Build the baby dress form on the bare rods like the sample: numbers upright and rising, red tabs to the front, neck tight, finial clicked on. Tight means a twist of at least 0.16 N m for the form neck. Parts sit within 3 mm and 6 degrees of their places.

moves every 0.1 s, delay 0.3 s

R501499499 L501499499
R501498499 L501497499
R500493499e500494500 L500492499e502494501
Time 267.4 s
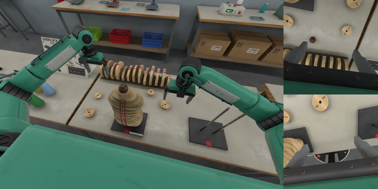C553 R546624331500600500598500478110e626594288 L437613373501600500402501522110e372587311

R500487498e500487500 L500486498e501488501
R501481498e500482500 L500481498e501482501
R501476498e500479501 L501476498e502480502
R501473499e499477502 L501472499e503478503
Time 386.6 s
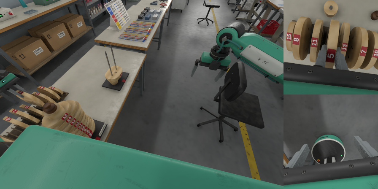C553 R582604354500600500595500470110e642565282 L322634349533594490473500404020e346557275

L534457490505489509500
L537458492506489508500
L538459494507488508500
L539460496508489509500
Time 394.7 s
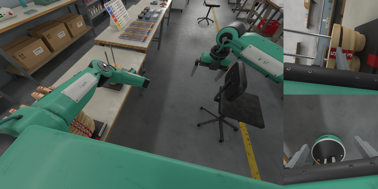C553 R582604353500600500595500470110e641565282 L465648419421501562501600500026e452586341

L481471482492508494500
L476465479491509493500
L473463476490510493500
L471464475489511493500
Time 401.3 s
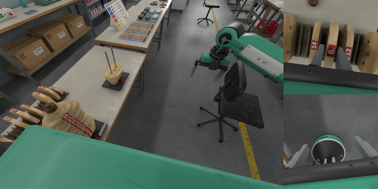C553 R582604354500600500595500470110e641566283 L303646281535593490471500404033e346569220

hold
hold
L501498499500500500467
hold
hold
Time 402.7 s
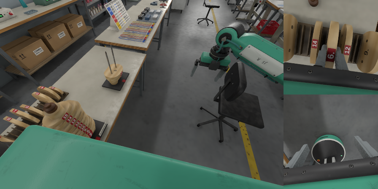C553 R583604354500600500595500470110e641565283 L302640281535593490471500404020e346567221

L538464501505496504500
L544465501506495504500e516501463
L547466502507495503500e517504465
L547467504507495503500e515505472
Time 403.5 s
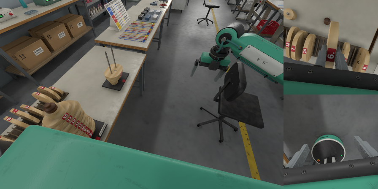C553 R582604354500600500595500470110e641566283 L326610284525597505480510402020e355564198

L547470518508494505500e502505497
L547471521508493505500e498503503
L546473524509493504500
L545475528509493504500
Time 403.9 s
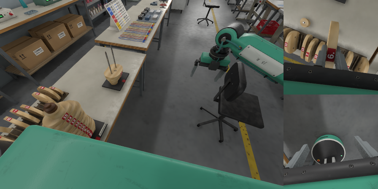C553 R582604354500600500595500470110e641566283 L345597288517597517487519403020e360564191

L544477532509493505500e484495525
L542479536509493505500e480492535
L539482539509492504500e478490544
L537484543510492504500e477489552
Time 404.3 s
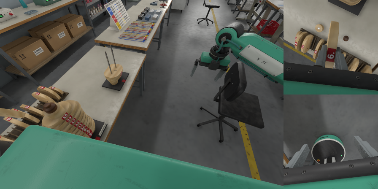C553 R582604354500600500595500470110e641565283 L364586298507595529496530405020e358564194

L534487545510492505500e478488559
L531490547509492505500e480486566
L529492550509492504500e484488571
L526495551509493504500e491492574
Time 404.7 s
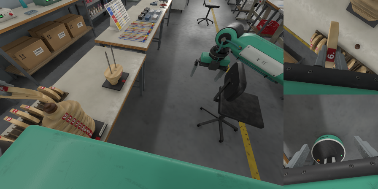C553 R582604354500600500595500470110e641565283 L381579315496591541504542409020e348560211

L523497551509493504500
L523498552509492505500
L524500552510491505500
L526501551510491505500
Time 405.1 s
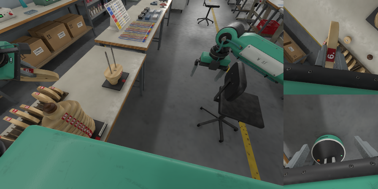C553 R582604354500600500595500470110e641565283 L393576336485585551511553416020e342555240

L527502550511492506500
L527503548512492507500
L529505547512491507500e529509567
L530506546512491507500e533509563
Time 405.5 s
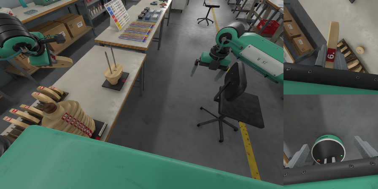C553 R582604354500600500595500470110e641565283 L403577358473576559517564425020e345554271

L532506545513491508500e539510561
L533508543514490508500
L533508541515490508500e547509553
L535510540515490509500e549498550
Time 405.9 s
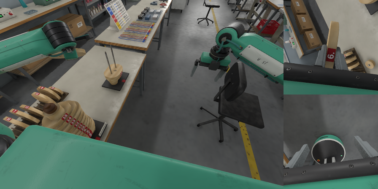C553 R582604354500600500595500470110e641565282 L415579379459562567520577440020e356558298

L535510538515490510500e553487547
L536510536515490510500e560483545
Re499500501 L536511533515491510500e564483540
Re499500501 L535512530515491510500e570485536
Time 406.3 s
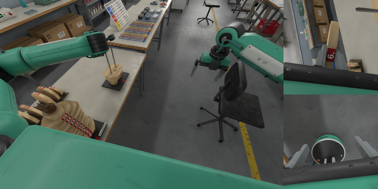C553 R582603354500600500595500470110e641565282 L430584397443543570518590460020e375561321

L533511527514491509500e570489529
L529509523513491508500e569494523
L523507518510493507500e558497515
L516504512508495506500e548497510
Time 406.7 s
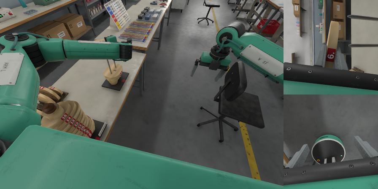C553 R582604354500600500595500470110e641565282 L445590412429519568509598482020e401554337

L509502507505497504500e532497505
hold
hold
hold
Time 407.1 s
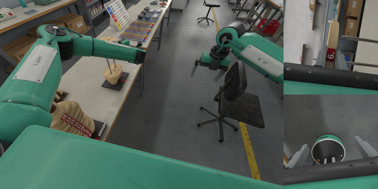C553 R582604353500600500595500470110e640565282 L456594420422501562501600498020e425552344

hold
hold
hold
L498499499
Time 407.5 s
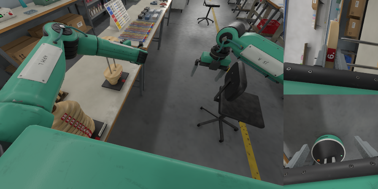C553 R582603353500600500595500470110e641565282 L457594421421500561499600500020e428551345

hold
hold
L499498499
hold
L499499499
